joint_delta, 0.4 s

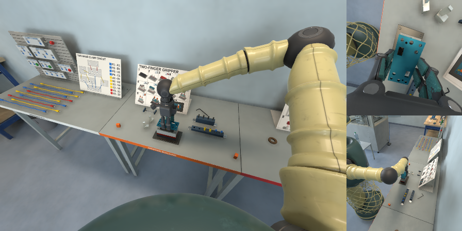R joints 112 29 59 113 101 65 10, 648 -33 124, 0 -1 -100, 92 -39 0, 58. Torso joints 704. Base. Head -6 45. Camera 131 -9 705, 70 -7 -71, -11 -99 0

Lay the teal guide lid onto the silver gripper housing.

R490494498493498492499489 B500500500
